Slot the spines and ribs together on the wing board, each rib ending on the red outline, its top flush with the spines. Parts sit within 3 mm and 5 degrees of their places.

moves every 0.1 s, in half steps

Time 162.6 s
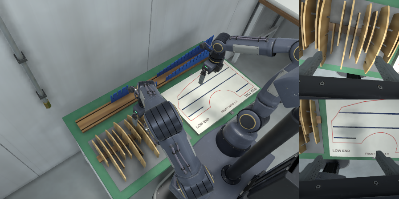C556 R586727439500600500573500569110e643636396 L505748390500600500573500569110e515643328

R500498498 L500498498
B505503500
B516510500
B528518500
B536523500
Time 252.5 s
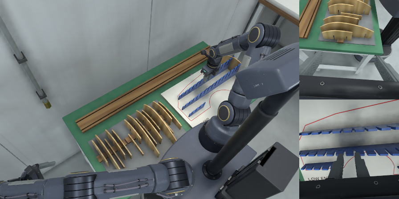C556 R596766465500600500580500560019e617645423 L419747319561564546560500420110e456681290

R418496434500500502507
R416496432
R416500432
R418502434
R416502434
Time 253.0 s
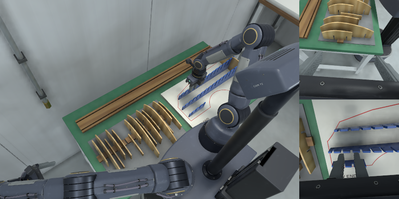C556 R573766447500600500580500560019e609642420 L419747319561564546560500420110e456681290

R415502436
R413502435
R414498433
R416496434500502502504e445504499
R419500438e441508498
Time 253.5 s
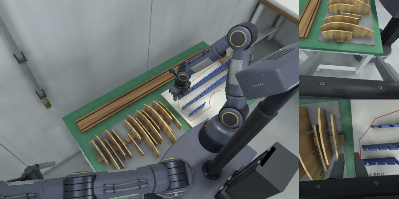C556 R548765429499600500580500560019e594642420 L418747319561564546560500420110e456681290

R417504436
R418504434
R422506435
R423512439
R440524455
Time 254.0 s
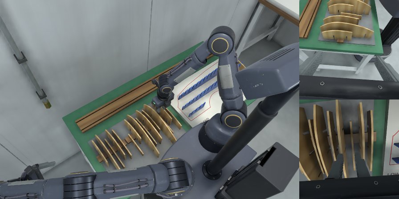C556 R526768412499600500580500560023e574645415 L418747319561564546560500420110e456681290

R468540477
R489550492500500502503
R498552498
R502542498
R504532499
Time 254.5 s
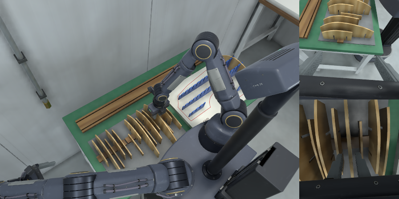C556 R523781410499600500580501559026e561652415 L418747319561564546560500420110e456681290

R504518501500498500496
hold
R502500500
R502498498500500500505
hold
hold
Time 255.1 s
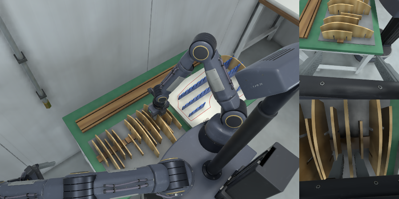C556 R524782410500600500580500560021e559653415 L418747319561564546560500420110e456681290

R502500500
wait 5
R504498503
hold
R502500500
hold
hold
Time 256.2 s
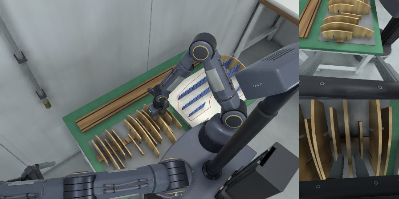C556 R524783410500600500580500560021e559654415 L418747319561564546560500420110e456681290

R506500499500500502496
R509502498498502502478
R508502500
R504500501500500500500
hold
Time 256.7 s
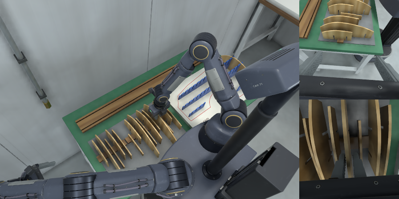C556 R524783410499600499580501560008e559654415 L418747319561564546560500420110e456681290

hold
hold
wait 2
R504488499
R504474499
R502458500
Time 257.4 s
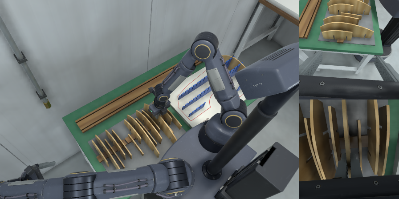C556 R525780410499600499580501560005e561652415 L418747319561564546560500420110e456681290

R500448502
R502438500
R504430501
R511422504
R521422515
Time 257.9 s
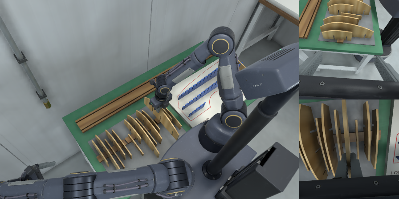C556 R525763411499600499580501560005e576644413 L418747319561564546560500420110e456681290

R543434531
R562452545500500498500
R575456554
R580458555
R584464560
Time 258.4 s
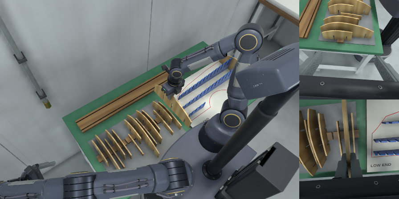C556 R541749423499600499580501560005e600638412 L418747319561564546560500420110e456681290

R581472562
R577476561500498498500
R579480561
R581488562
R585496562
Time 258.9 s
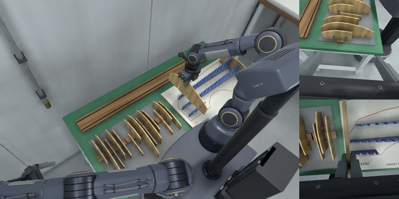C556 R562743439499600500580501560006e616637406 L418747319561564546560500420110e456681290

R591502564
R586502567
R585502564
R583500562
R584500560
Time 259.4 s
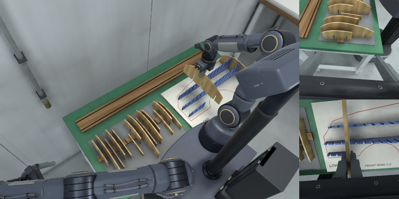C556 R586743456500600499580501561005e620637405 L419747319561564546560500420110e456681290

R582500558
R584498560
R582494558
R582496560
R581500562
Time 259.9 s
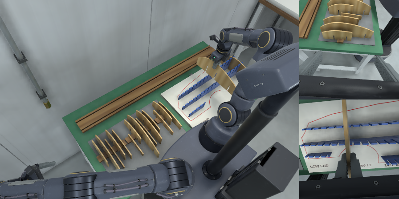C556 R608743472500600499580501560005e619639410 L419747319561564546560500420110e456681291

R579504561
R583502564
R579498563
R579496561
R582496560
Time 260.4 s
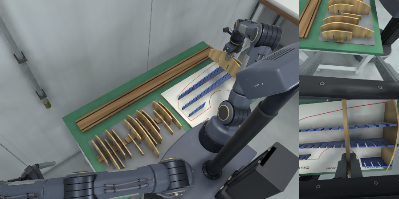C556 R629743490500600499580501561005e618645423 L419747319561564546560500420110e456681290

R580498557
R577500553
R570500549
R559502543
R544506534
